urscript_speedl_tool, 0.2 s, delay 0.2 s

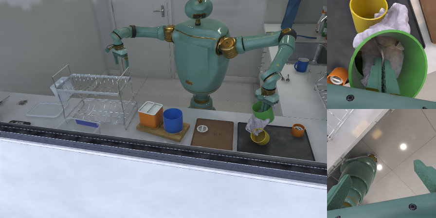R -347 733 1620, 0 100 0, -71 0 70, 110. L 487 824 1097, 0 100 0, -57 0 82, 3. Base. Camera 994, -4 57 82, 100 7 0

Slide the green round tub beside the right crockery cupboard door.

speedl(in_tool([0.000, 0.000, 0.000, 0.00, 0.00, 0.00]), a=5) # right
rq_move(0) # right
speedl(in_tool([0.005, 0.009, -0.019, -0.02, 0.04, 0.42]), a=5) # left
rq_move(255) # left
set_base([0.000, 0.000, 0.00])
